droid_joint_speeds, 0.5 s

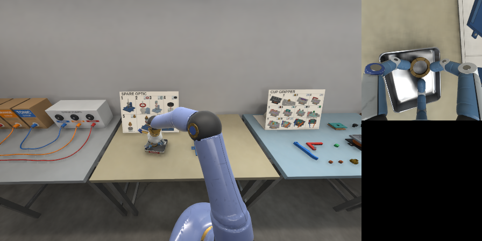R joints -15 38 24 90 -25 37 93, 566 309 868, 29 17 -94, 71 -70 9, 42, tips 0 -33 136, 24 12 133, -23 13 132. Torso joints 455. Base. Camera 26 149 1491, 78 -2 -63, -3 -100 0

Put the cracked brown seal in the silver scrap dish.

[0.06, -0.18, 0.09, -0.09, 0.13, 0.23, -0.12, 0.51, 0.000, -0.015, 0.015, 0.017, 0.012, 0.020, -0.018, 0.012, 0.020, 0.000, 0.000, 0.000, 0.000]
